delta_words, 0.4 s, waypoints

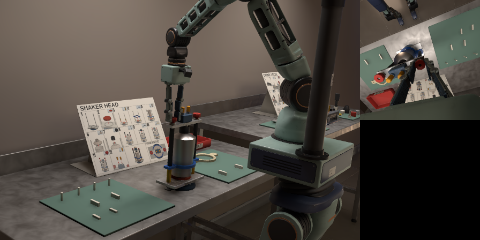R -2 338 1566, 0 100 0, -70 0 -71, 30. Base. Camera 619, 1 22 98, 100 -7 0

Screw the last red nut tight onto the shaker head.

R right 0 ccw 17 open 15 B500500500
